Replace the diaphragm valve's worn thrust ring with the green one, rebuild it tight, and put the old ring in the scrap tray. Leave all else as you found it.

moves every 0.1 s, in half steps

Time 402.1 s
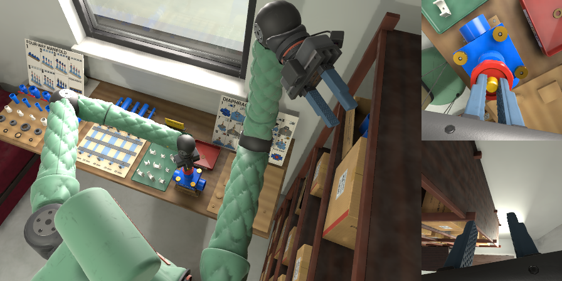C557 R559592326541513410519402495040e542708387 L478822422500600500591500542015e361724440

L501498496
L501496496
L501492496
hold
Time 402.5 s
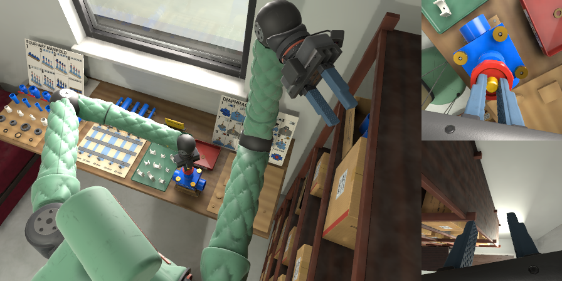C557 R559592327541513410519402495040e542708387 L478821422500600500591500542015e361724440

hold
hold
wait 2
L501496496
L501498496500500500514
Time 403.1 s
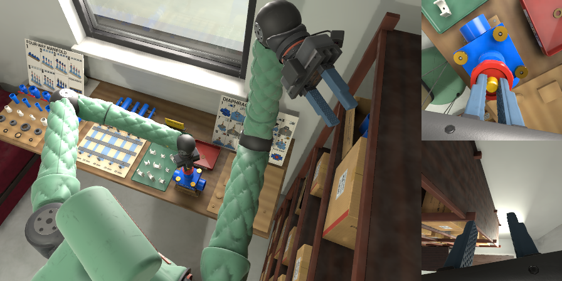C557 R559592326541513410519402495040e542708387 L478821422500600500591500542015e361724440

L501498496500500500509
hold
L500498498
L500496498
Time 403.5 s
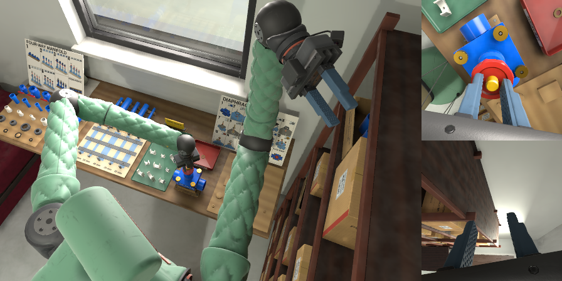C557 R559592326541513410519402495040e542708387 L478821422500600500591500542024e361724440

L500480498
L500458498500500500526e502480502
L501438496e500470502
L501426496e496468501
